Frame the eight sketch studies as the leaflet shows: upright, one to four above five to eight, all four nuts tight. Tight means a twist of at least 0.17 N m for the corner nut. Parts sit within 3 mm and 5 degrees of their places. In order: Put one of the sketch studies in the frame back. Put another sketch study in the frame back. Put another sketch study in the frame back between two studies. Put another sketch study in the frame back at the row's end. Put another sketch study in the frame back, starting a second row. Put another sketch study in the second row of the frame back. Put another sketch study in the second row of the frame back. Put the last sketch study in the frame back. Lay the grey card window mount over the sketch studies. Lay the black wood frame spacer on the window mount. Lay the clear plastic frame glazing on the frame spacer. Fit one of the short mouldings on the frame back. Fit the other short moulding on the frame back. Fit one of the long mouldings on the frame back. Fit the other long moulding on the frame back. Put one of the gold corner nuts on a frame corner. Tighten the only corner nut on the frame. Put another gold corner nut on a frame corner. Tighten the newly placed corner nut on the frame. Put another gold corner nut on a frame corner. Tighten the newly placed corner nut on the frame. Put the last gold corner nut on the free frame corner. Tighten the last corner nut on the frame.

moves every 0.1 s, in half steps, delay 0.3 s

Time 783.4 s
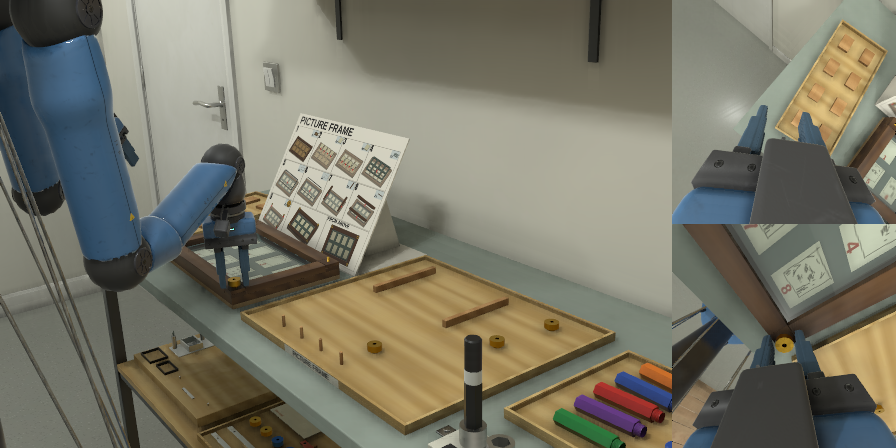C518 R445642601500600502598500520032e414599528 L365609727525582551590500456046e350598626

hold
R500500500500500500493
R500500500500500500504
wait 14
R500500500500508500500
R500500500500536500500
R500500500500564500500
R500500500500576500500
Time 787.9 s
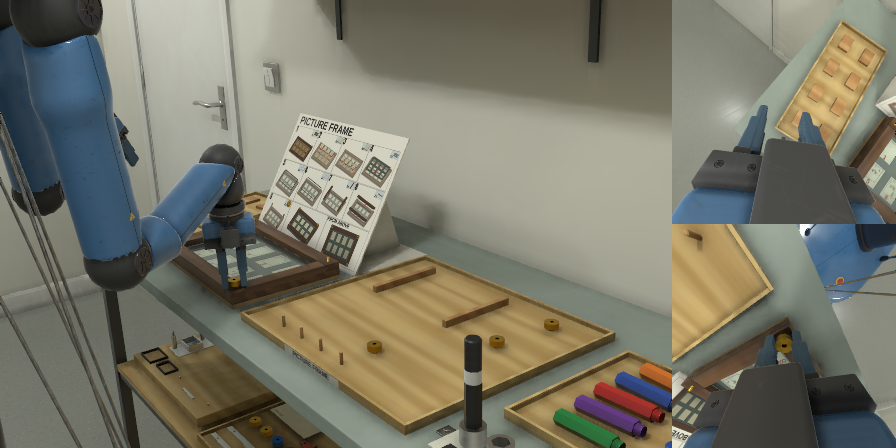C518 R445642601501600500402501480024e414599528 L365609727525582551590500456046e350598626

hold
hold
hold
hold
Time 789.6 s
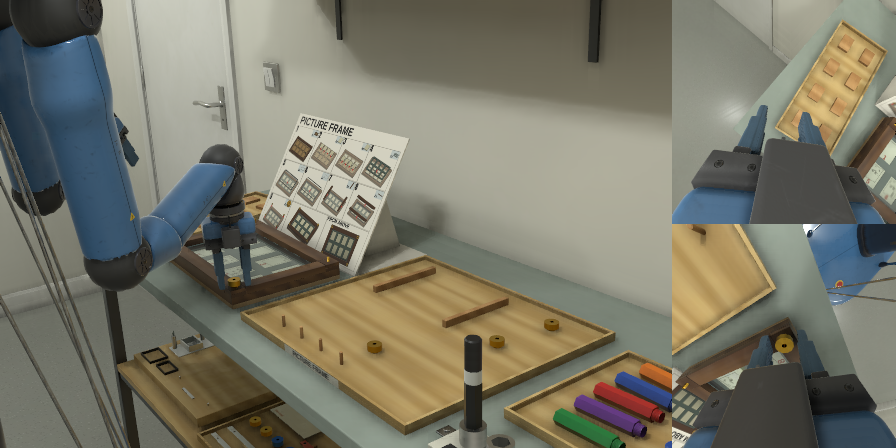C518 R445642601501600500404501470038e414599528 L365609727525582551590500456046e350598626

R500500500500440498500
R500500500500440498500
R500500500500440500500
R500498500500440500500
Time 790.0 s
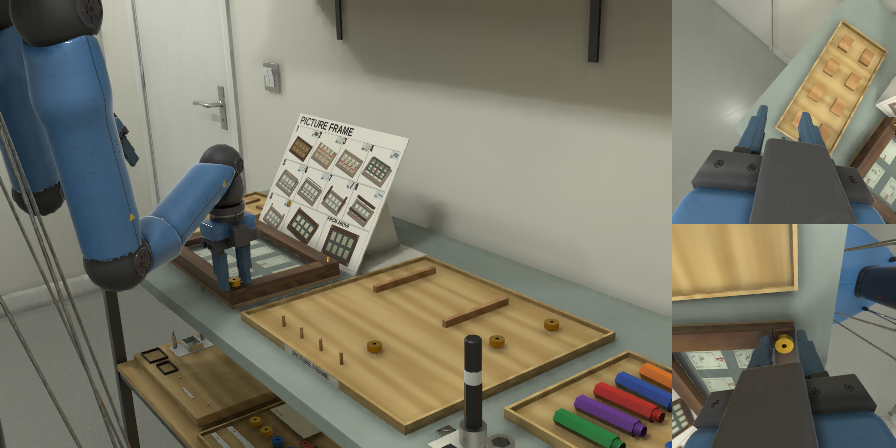C518 R445642601501600500428501431038e414599528 L365609727525582551590500456046e350598626

R500498500500440500500
R500500500500440500500
R500500500500440500500
R500500500500442500500
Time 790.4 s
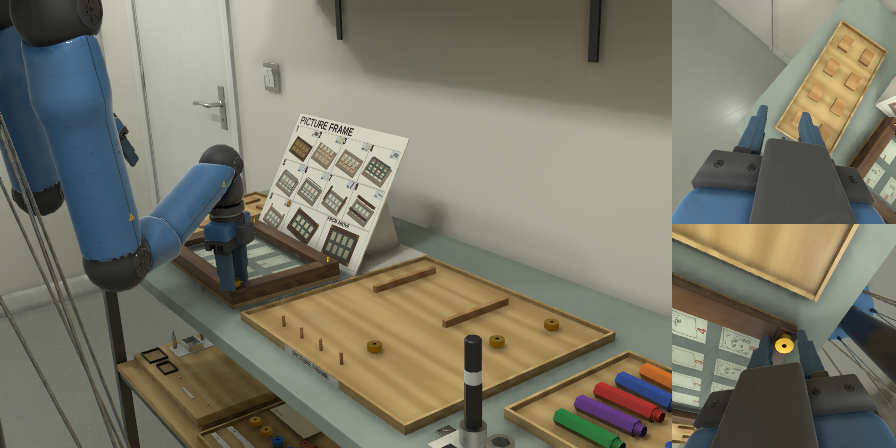C518 R445642601501600501467501406038e414599528 L365609727525582551590500456046e350598626

R500500500500442500500
R498500500500440498500
R498500500500440498500
R500500500500440500500
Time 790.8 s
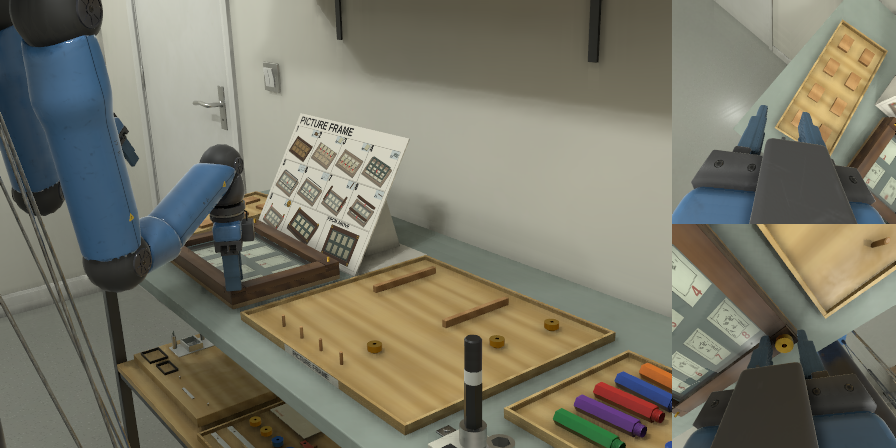C518 R445642601501600501512501401038e414599528 L365609727525582551590500456046e350598626

R500498500500440500500
R500498500500440500500
R500500500500440500500
R500500500500442498500
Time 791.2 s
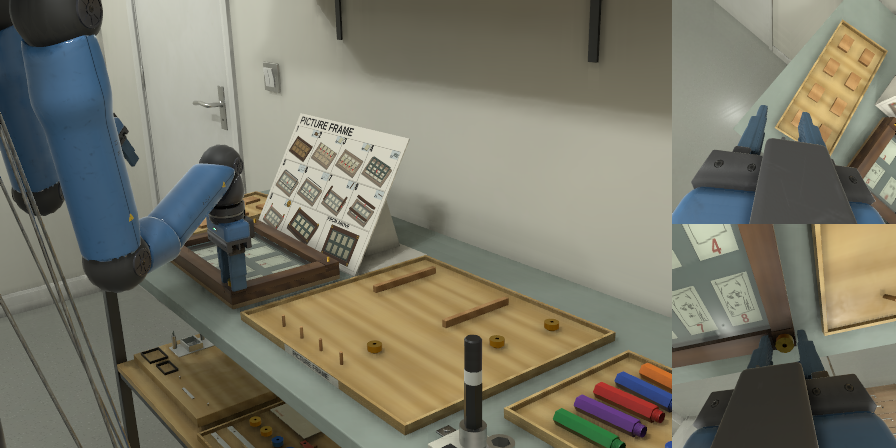C518 R445642601501600502555501417038e414599528 L365609727525582551590500456046e350598626

R500500500500440498500
R500500498500440500500
R500500498500440500500
R500498500500440498500
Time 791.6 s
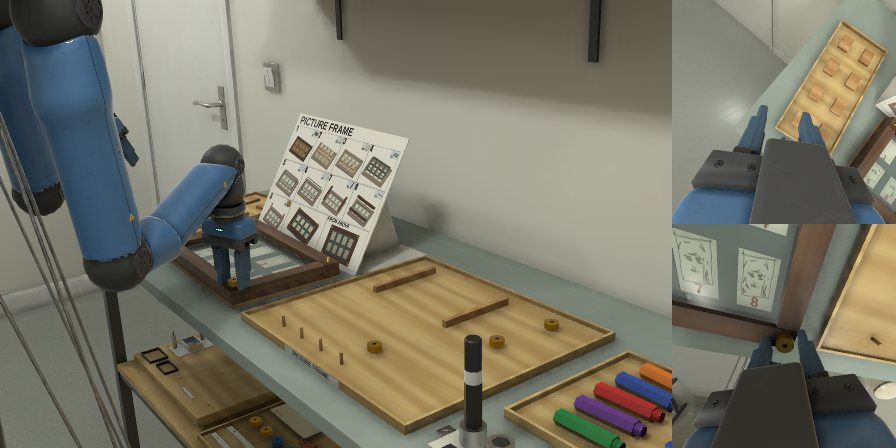C518 R445642601500600502587501450038e414599528 L365609727525582551590500456046e350598626

R500498500500440498500
R500500500500448500500
R500500500498470500500
hold
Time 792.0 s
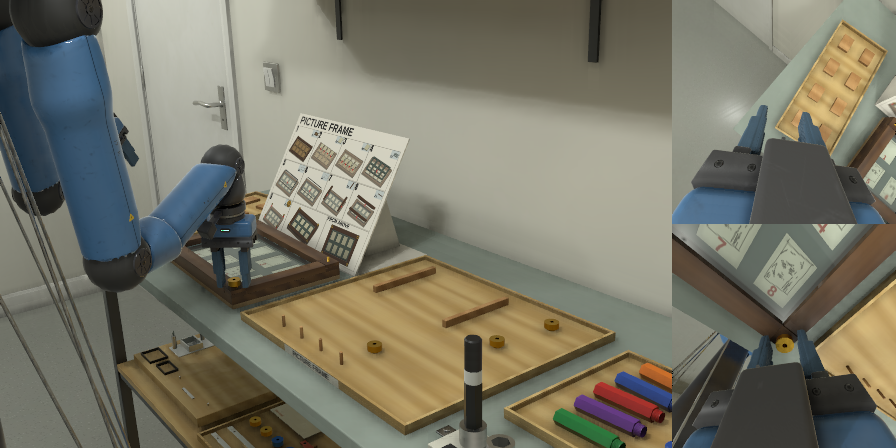C518 R445642601500600502600500495038e414599528 L365609727525582551590500456046e350598626

R500500500500498500500
hold
hold
hold
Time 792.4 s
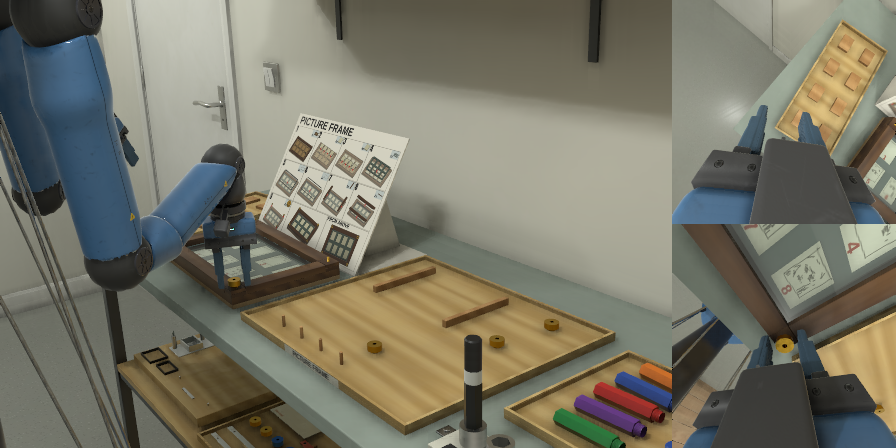C518 R445642601500600501598500520038e414599528 L365609727525582551590500456046e350598626

hold
R500500500500500500493
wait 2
R500498500500500500504
R500498500500500500493
hold
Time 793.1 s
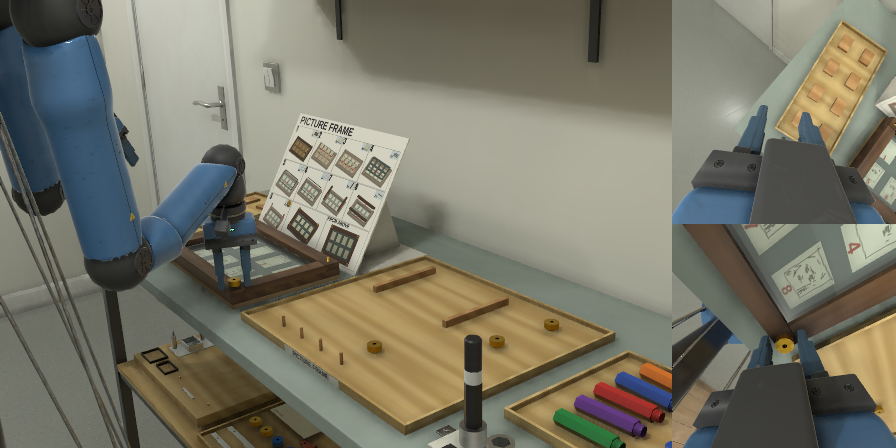C518 R445642601500600501598500521038e414599528 L365609727525582551590500456046e350598626

hold
hold
R500500500500500500493
hold
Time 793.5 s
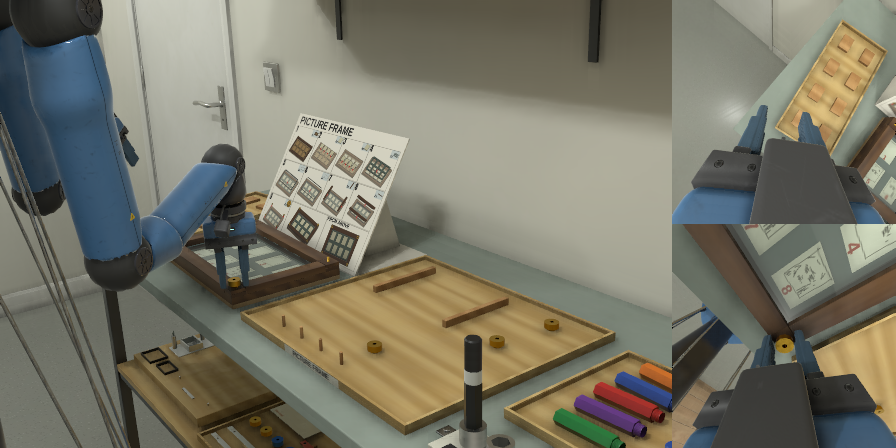C518 R445642601500600501598500521032e414599528 L365609727525582551590500456046e350598626

hold
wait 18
R500500500500508500500
R500500500500538500500
R500500500500564500500
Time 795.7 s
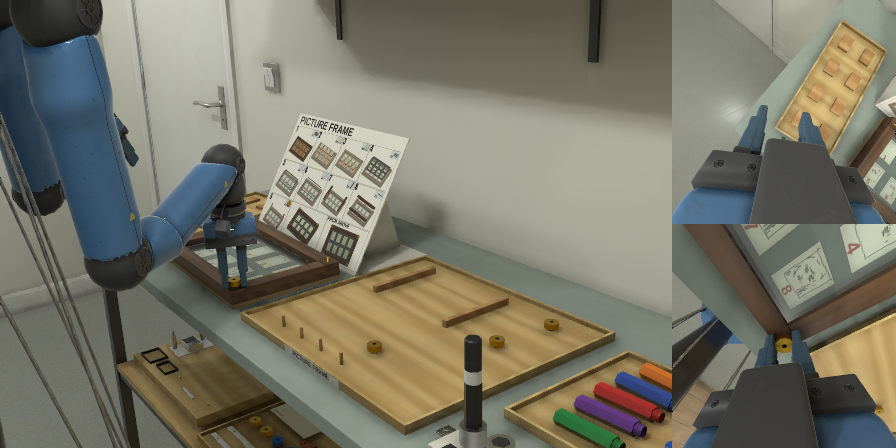C518 R445642601500600501598500521024e414599528 L365609727525582551590500456046e350598626

R500500500500574500500
R500500498500578500500
R500500498500578500500
R500500498500578500500
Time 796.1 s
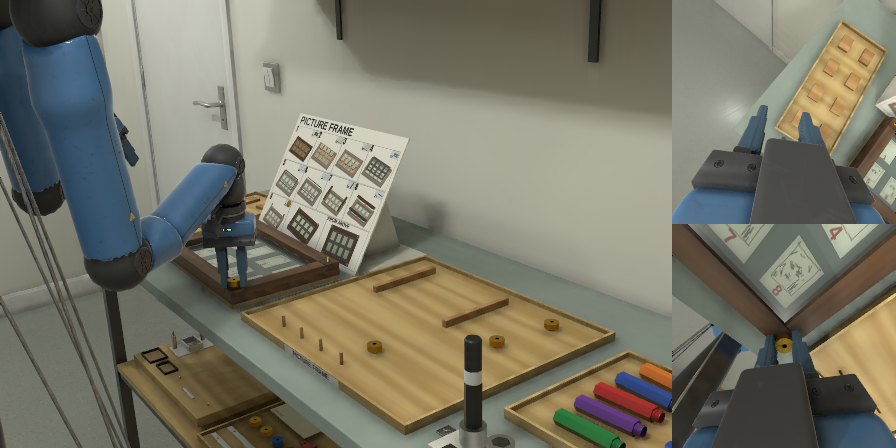C518 R445642601500600501600500494024e414599528 L365609727525582551590500456046e350598626

R500500500500578502500
R500500500502576502500
R500500500502576500500
R500500500500578500500
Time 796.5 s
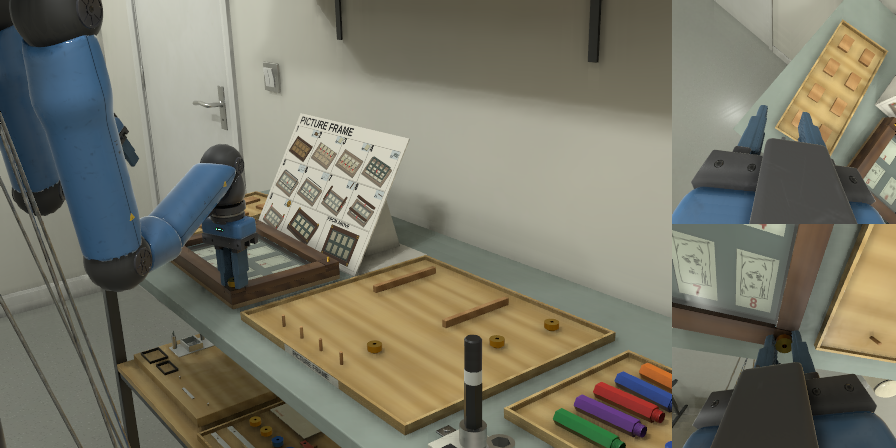C518 R445642601501600501579500438024e414599528 L365609727525582551590500456046e350598626

R500500500500578502500
R500500498500576502500
R500500498500576500500
R500500500500578500500
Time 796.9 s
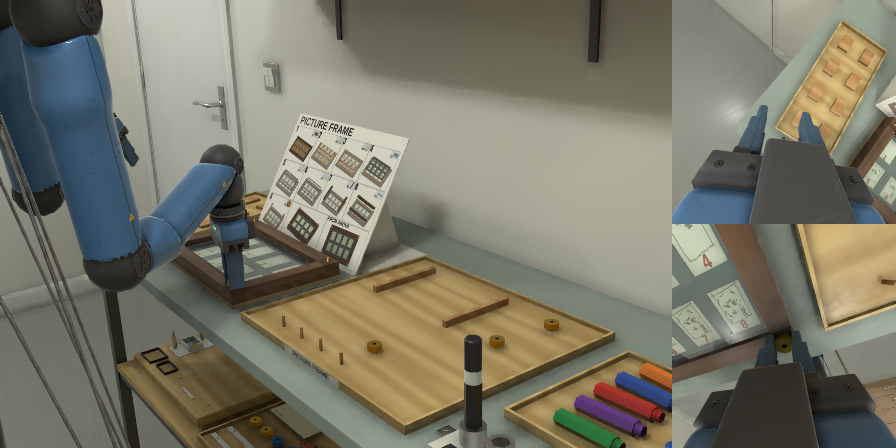C518 R445642601501600501530501405024e414599528 L365609727525582551590500456046e350598626

R500500500502578500500
R500500500502578500500
R500500500500578502500
R500500500500576502500
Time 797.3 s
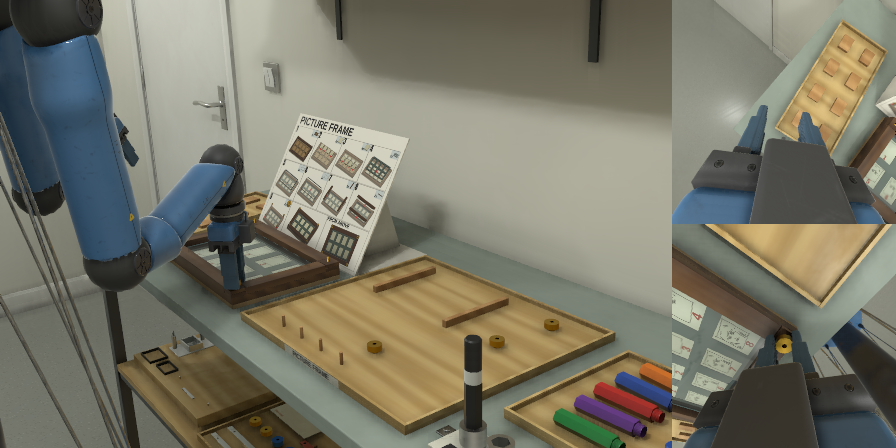C518 R445642601501600500472501404024e414599528 L365609727525582551590500456046e350598626

R500500500500576500500
R500500500500578500500
R500500500500570500500
R500500500500540500500
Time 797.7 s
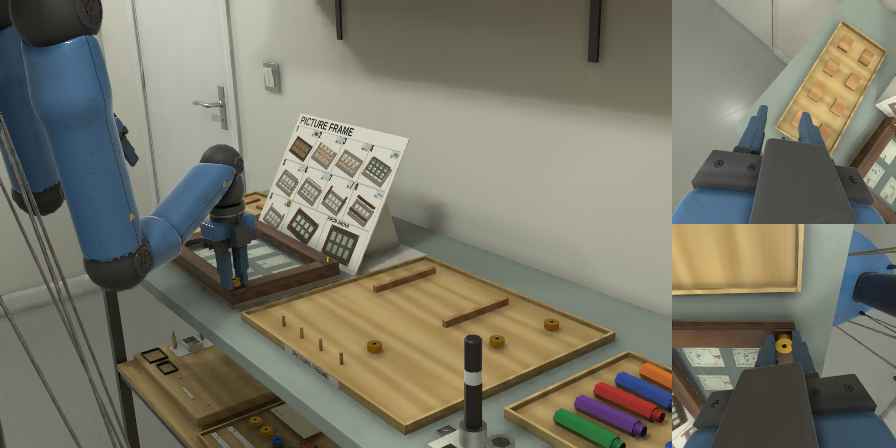C518 R445642601501600500423501437024e414599528 L365609727525582551590500456046e350598626

hold
R500500500500502500500
hold
hold
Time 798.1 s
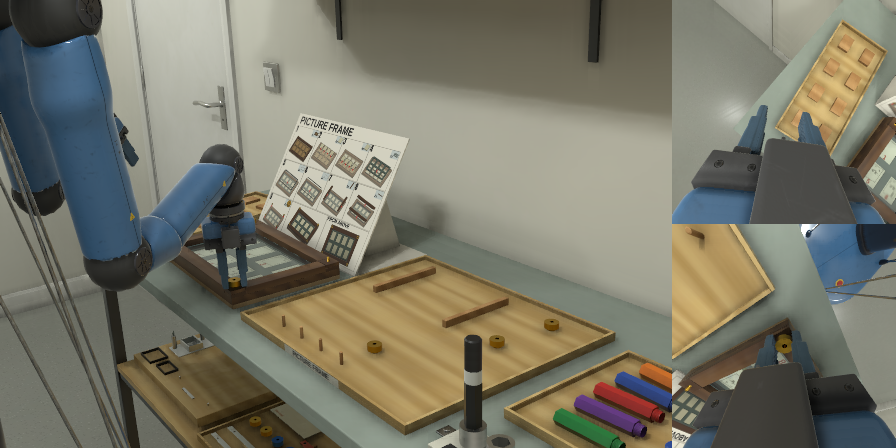C518 R445642601501600500402501479024e414599528 L365609727525582551590500456046e350598626

R500500500500500500515
R500500500500500500514
hold
hold
hold
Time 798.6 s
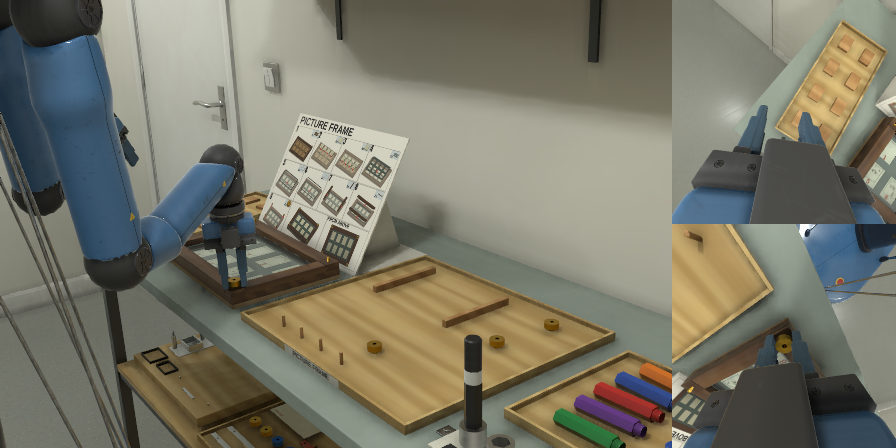C518 R445642601501600500402501480024e414599528 L365609727525582551590500456046e350598626

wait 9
R500500500500494500500
R500500500500472500500
R500498500500450500500
R500498500500442500500
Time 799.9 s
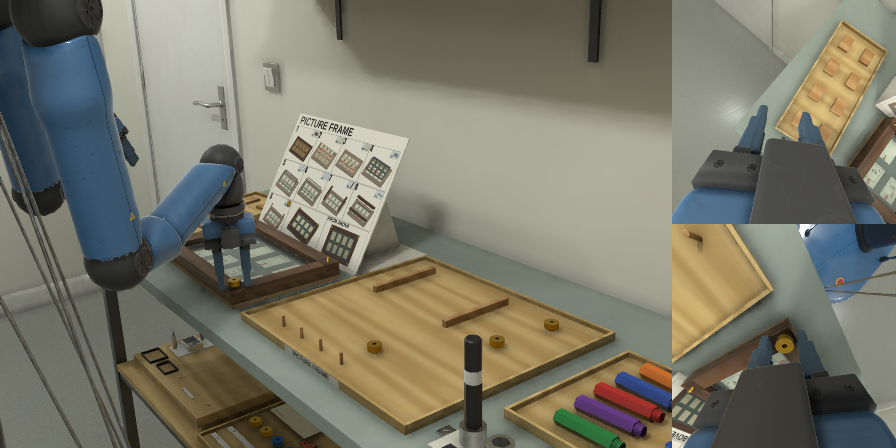C518 R445642601501600500402501480038e414599528 L365609727525582551590500456046e350598626

R500500500500440500500
R500500500500440500500
R500500500500440498500
R500500500500440498500
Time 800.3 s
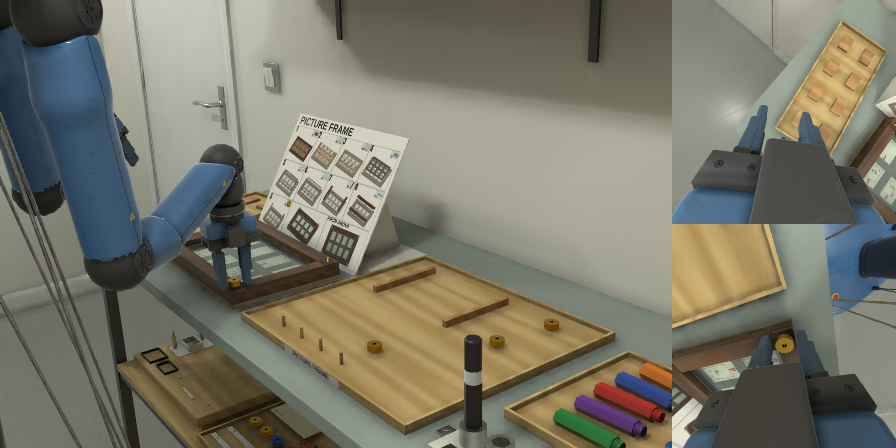C518 R445642601501600500413501450038e414599528 L365609727525582551590500456046e350598626

R498500500500440500500
R500498500500440500500
R500498500500440500500
R500500500500440500500
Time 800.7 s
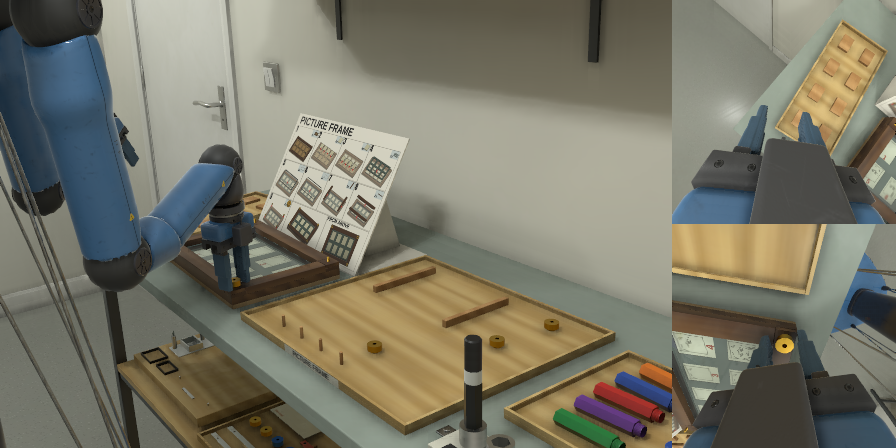C518 R445642601502600500445501416038e414599528 L365609727525582551590500456046e350598626

R500500500500440500500
R500500500500440500500
R500500500500442500500
R500500498500442498500
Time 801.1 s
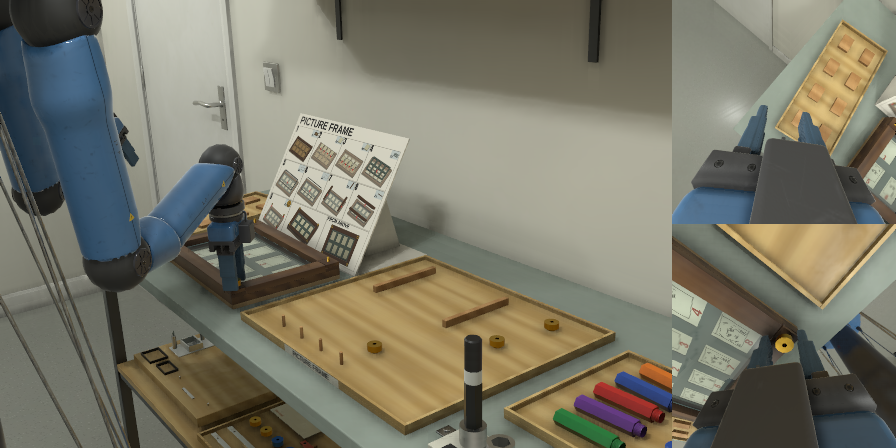C518 R445642601501600501489501401038e414599528 L365609727525582551590500456046e350598626

R500500498500440498500
R500500500500440500500
R500498500500440500500
R500498500500440500500
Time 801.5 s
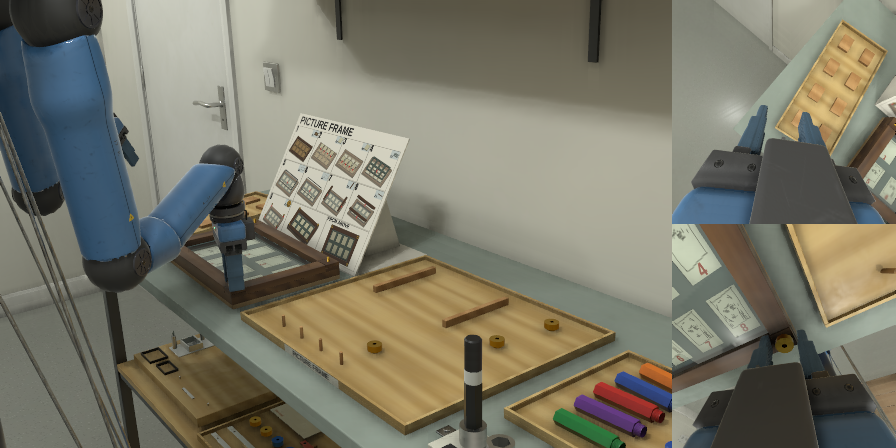C518 R445642601501600502534501406038e414599527 L365609727525582551590500456046e350598626

R500500500500440500500
R500500502500440498500
R498500500500440498500
R498500500500440500500
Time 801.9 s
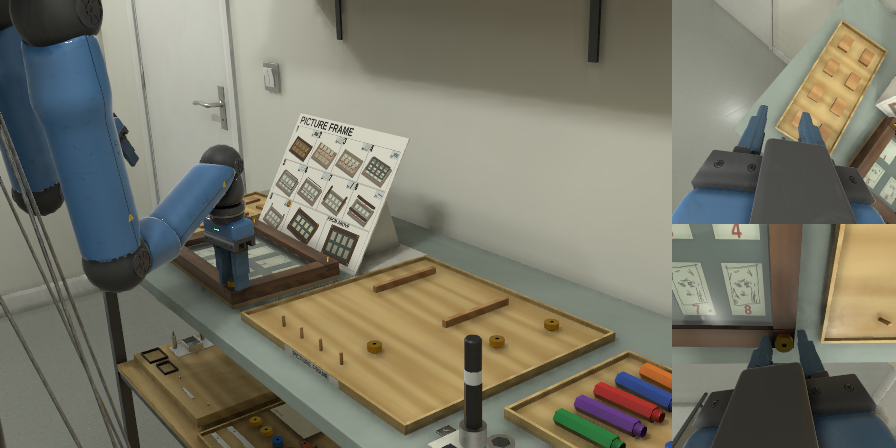C518 R445642601501600502573501432038e414599527 L365609727525582551590500456046e350598626

R500500500500440500500
R500498500500442498500
R500498500500442498500
R500500500498446500500
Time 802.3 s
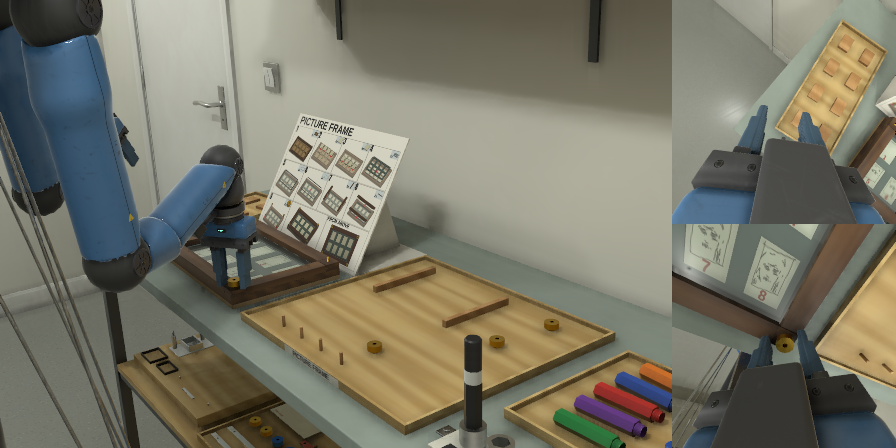C518 R444642601500600502596501472038e414599528 L365609727525582551590500456046e350598626

R500500498498468500500
R500500498500490500500
hold
R502500500
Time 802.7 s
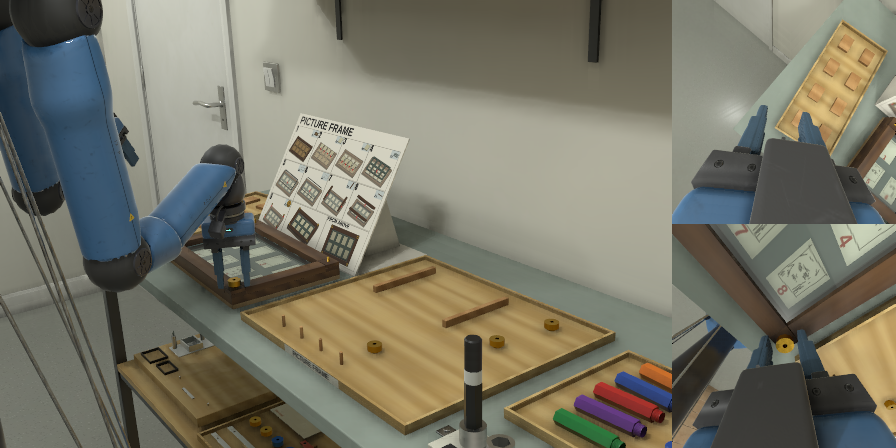C518 R445642601500600502599500516038e414599528 L365609727525582551590500456046e350598626

hold
hold
hold
R500498500500500500493
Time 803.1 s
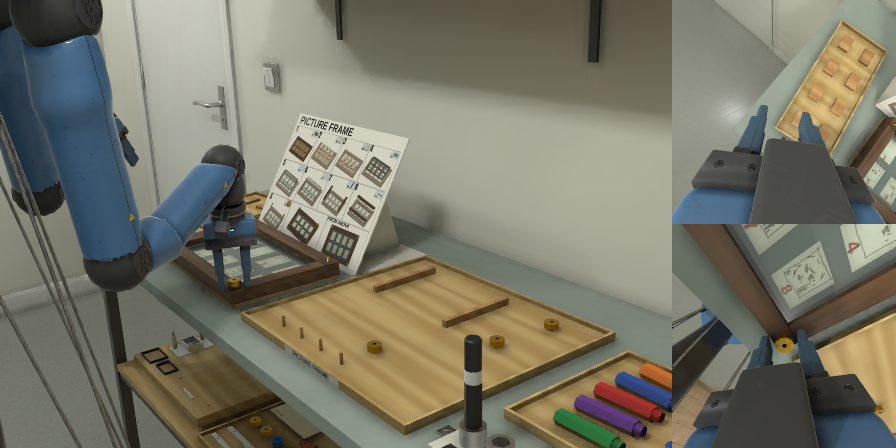C518 R445642601500600502598500520038e414599528 L365609727525582551590500456046e350598626

hold
hold
R500500500500500500504
hold
R500500500500500500493
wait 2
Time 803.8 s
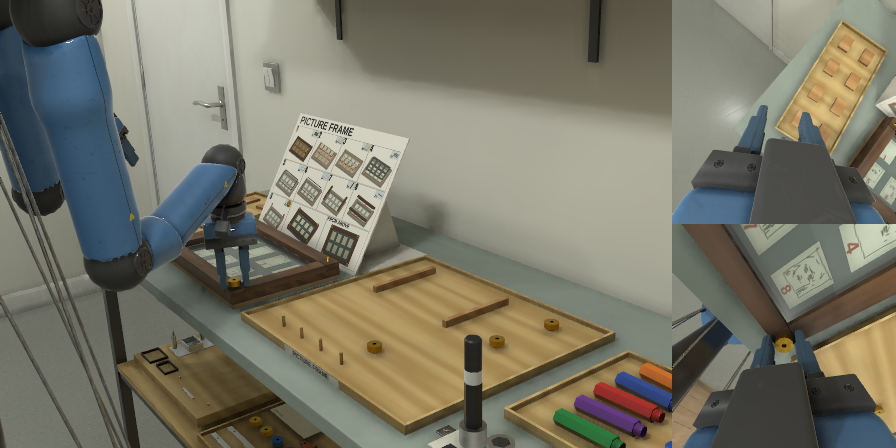C518 R445642601500600502598500520031e414599528 L365609727525582551590500456046e350598626

hold
R500500498500500500493
R500500500
hold
R500500500500500500493
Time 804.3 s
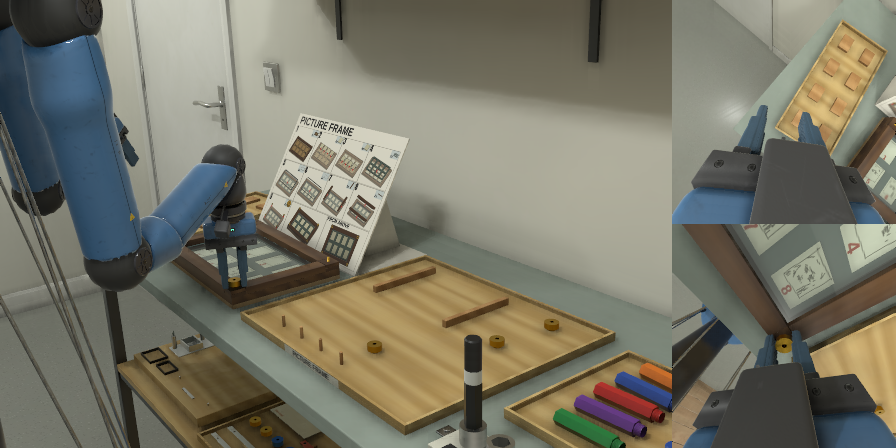C518 R445642601499600502598500520024e414599528 L365609727525582551590500456046e350598626

R500500500500500500504
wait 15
R500500500500502500500
R500500500500510500500
R500500500500516500500
R500500500500516500500
R500500500500510500500
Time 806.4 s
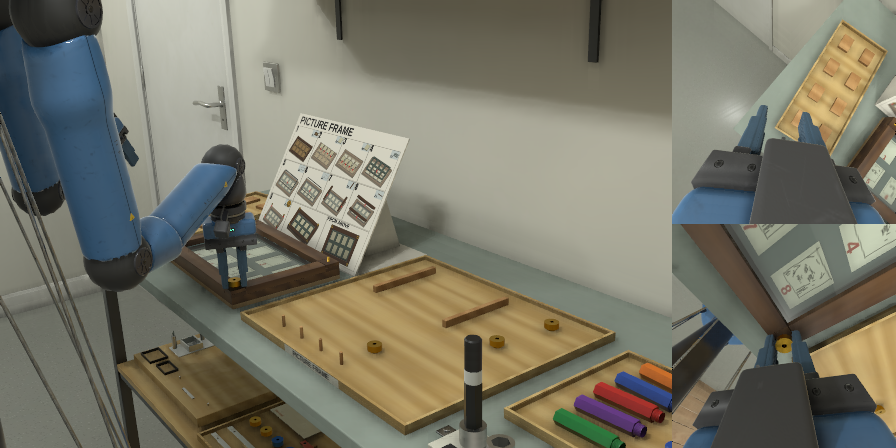C518 R445642601500600502598500519024e414599528 L365609727525582551590500456046e350598626

hold
hold
R500500500500500500514
hold
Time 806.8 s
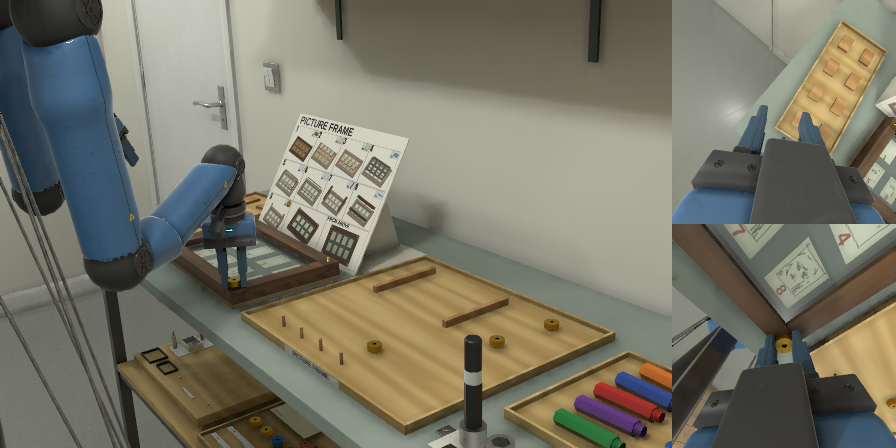C518 R445642601500600502600500509024e414599528 L365609727525582551590500456046e350598626

hold
hold
hold
hold
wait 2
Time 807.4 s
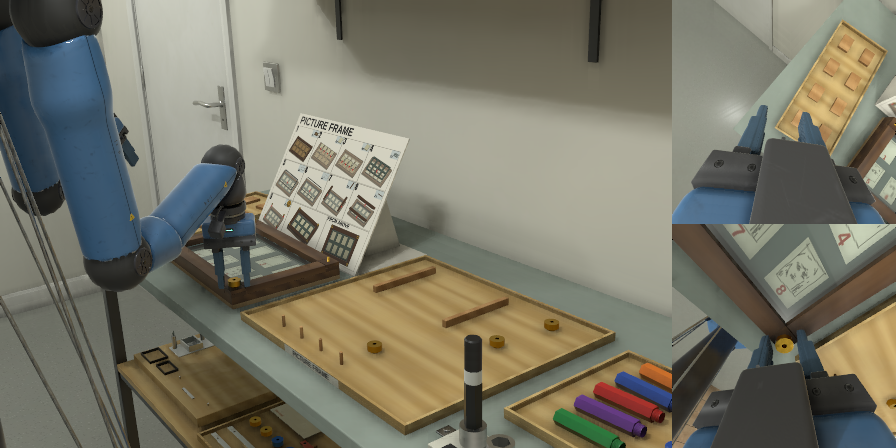C518 R445642601500600502600500509038e414599528 L365609727525582551590500456046e350598626

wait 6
R500498498500500500493
hold
R500500500
R500500500500500500504
R500500500500500500493
hold
hold
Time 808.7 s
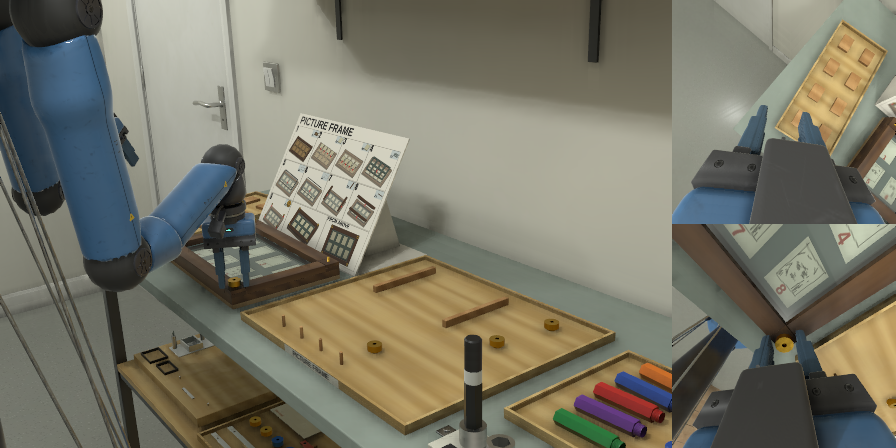C518 R445642601500600502600500509031e414599528 L365609727525582551590500456046e350598626

R500500500500500500504
R500500500500500500493
hold
hold
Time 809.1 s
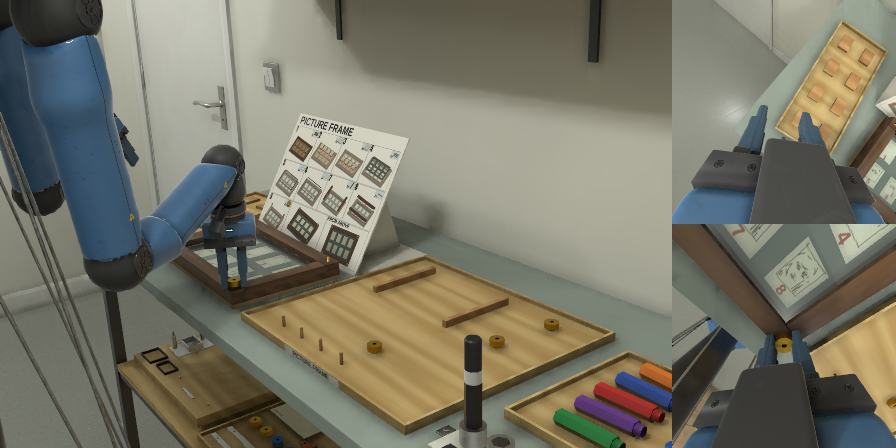C518 R445642601500600502600500509024e414599528 L365609727525582551590500456046e350598626

R500500500500500500504
hold
hold
R500498500500500500504
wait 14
R500498500500502500500
R500498500500514500500
R500498500500526500500
R500498500500530500500
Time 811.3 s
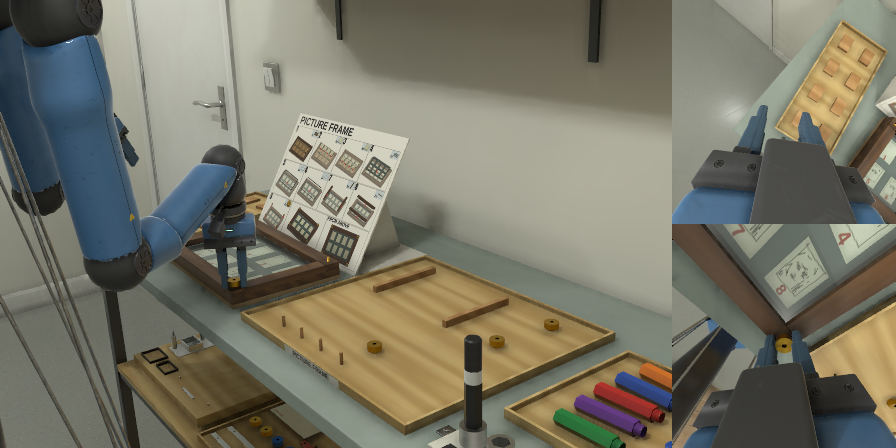C518 R445642601500600502600500509024e414599528 L365609727525582551590500456046e350598626

R500498500500530500500
R500498500500530500500
R500498500500530500500
R500498500500530502500
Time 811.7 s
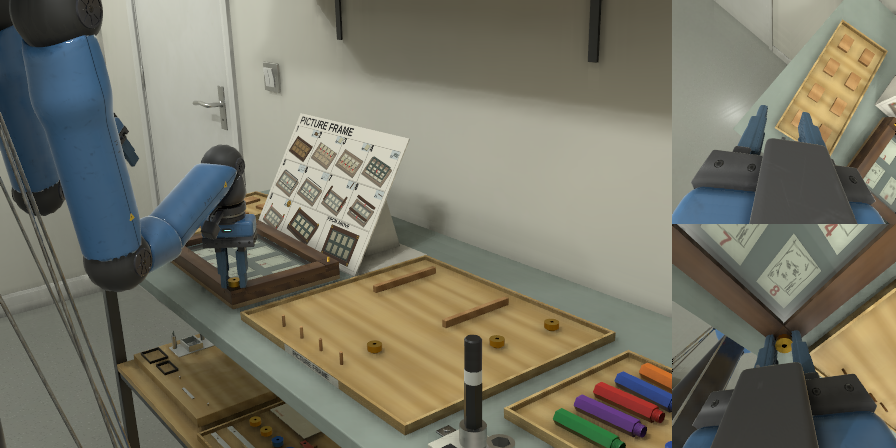C518 R445642601500600502600500493024e414599528 L365609727525582551590500456046e350598626

R500498500500530502500
R500498500500530500500
R500498500500530500500
R500498500500530500500
